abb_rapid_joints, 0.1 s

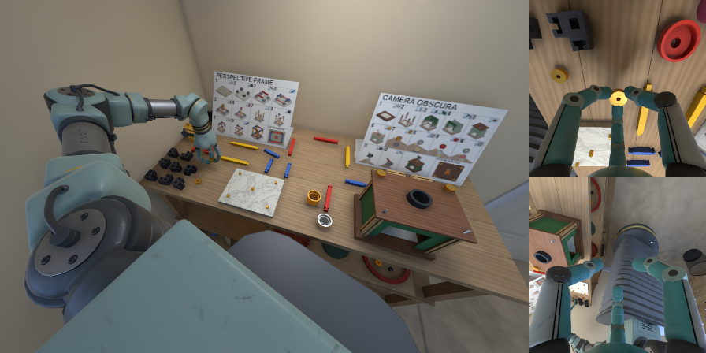R joints 4 124 -7 108 -67 89 -19, 336 -427 322, 0 29 -96, -100 0 0, 49, tips 0 -33 147, 28 16 147, -28 16 146. L joints 98 78 -120 88 -110 81 34, 407 554 53, 0 0 -100, 68 74 0, 20, tips 0 19 146, 15 -9 146, -14 -9 146. Torso joints 329. Base. Head 35 50. Camera 87 45 599, 52 37 -77, 57 -82 0
T_ROB_R: MoveAbsJ [3.6,123.7,-7.5,107.8,-67.5,89.2,-19.3], vmax, fine, tool0;
T_ROB_R: g_MoveTo 49.2;
T_ROB_R: Set_thumb [0.0,-32.6,146.8];
T_ROB_R: Set_index [28.3,16.4,146.6];
T_ROB_R: Set_middle [-28.3,16.2,146.3];
T_ROB_L: MoveAbsJ [98.3,77.8,-119.8,88.3,-110.2,80.6,33.8], vmax, fine, tool0;
T_ROB_L: g_MoveTo 19.6;
T_ROB_L: Set_thumb [0.0,19.0,146.2];
T_ROB_L: Set_index [15.2,-8.9,145.7];
T_ROB_L: Set_middle [-14.3,-8.7,145.6];
Set_torso [328.6];
Set_base [0.0,0.0,0.0];
Set_head [35.0,50.1];

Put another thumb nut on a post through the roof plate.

T_ROB_R: MoveAbsJ [3.6,123.6,-7.5,107.9,-67.5,89.1,-19.2], vmax, fine, tool0;
T_ROB_R: g_MoveTo 49.4;
T_ROB_R: Set_thumb [0.0,-32.0,146.8];
T_ROB_R: Set_index [27.9,16.1,146.5];
T_ROB_R: Set_middle [-28.4,16.2,146.3];
T_ROB_L: MoveAbsJ [98.4,77.7,-119.8,88.5,-110.3,80.8,34.2], vmax, fine, tool0;
T_ROB_L: g_MoveTo 4.7;
T_ROB_L: Set_thumb [0.0,10.0,142.2];
T_ROB_L: Set_index [5.2,-2.9,140.7];
T_ROB_L: Set_middle [-4.3,-1.7,140.6];
Set_base [0.0,0.1,0.0];
